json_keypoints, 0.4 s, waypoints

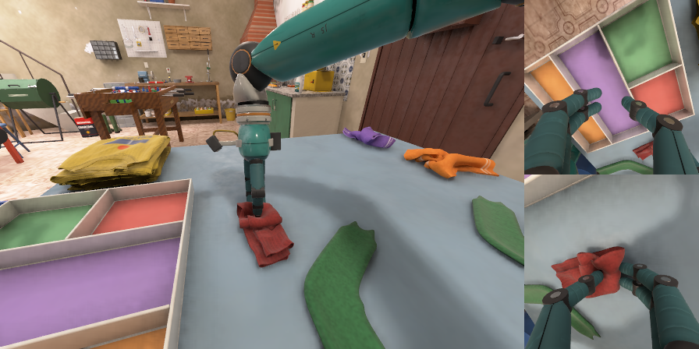R 476 -84 24, -26 4 -97, 95 -15 -26, 22, tips 0 -20 145, 12 18 146, -12 18 147. L 420 241 143, 0 0 -100, 87 -50 0, 27, tips 0 23 146, 12 -22 147, -12 -22 147. Base. Head -14 29. Camera 196 -23 244, 85 -22 -48, -25 -97 0
{"right": {"points": [507.5, -88.8, 139.4, 456.6, -81.0, 29.1, 496.4, -87.2, 18.2], "thumb": [0.0, -20.4, 145.3], "index": [11.5, 18.4, 146.4], "middle": [-11.5, 18.4, 146.6]}, "left": {"points": [419.8, 241.0, 262.9, 440.1, 228.9, 142.9, 399.0, 252.6, 142.9], "thumb": [0.0, 22.8, 145.5], "index": [11.5, -21.8, 146.5], "middle": [-11.5, -21.8, 146.6]}, "base": [0.0, 0.0, 0.000], "head": [-0.251, 0.498]}

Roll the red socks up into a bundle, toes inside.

{"right": {"points": [503.1, -88.7, 137.7, 459.2, -82.0, 25.3, 485.2, -86.1, 18.3], "thumb": [0.0, -11.1, 142.7], "index": [11.5, 11.9, 144.8], "middle": [-11.5, 11.3, 145.0]}, "left": {"points": [420.0, 240.9, 262.9, 440.3, 228.8, 142.9, 399.1, 252.5, 143.0], "thumb": [0.0, 22.9, 145.5], "index": [11.5, -21.9, 146.5], "middle": [-11.5, -21.6, 146.5]}, "base": [0.0, -0.1, 0.000]}
